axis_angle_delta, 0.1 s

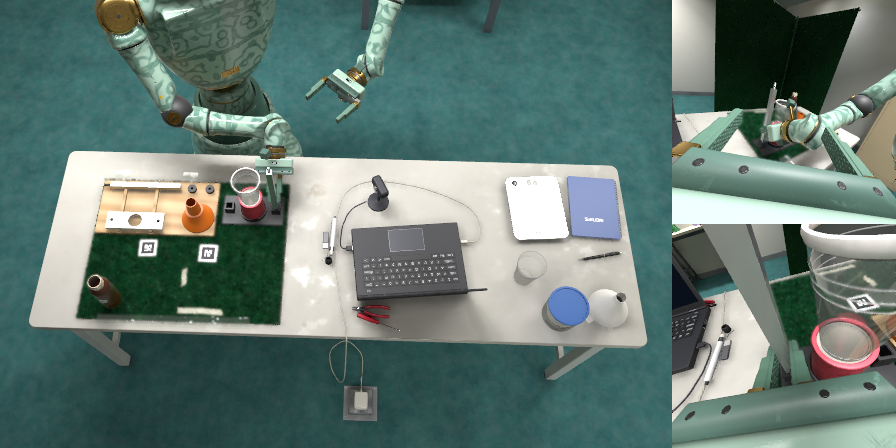R 536 -35 90, 77 -40 -51, -46 -89 0, 15. L 409 196 255, 37 -93 2, -93 -37 1, 110. Base. Camera 1413 -251 1801, -38 18 -91, 44 90 0

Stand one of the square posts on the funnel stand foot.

right position: -0.1 0.0 -1.4; rotation: 0.20 0.45 0.87 0.2; gripper: 0.0
left position: 0.0 0.0 0.0
base: 0.0 0.0 0.0
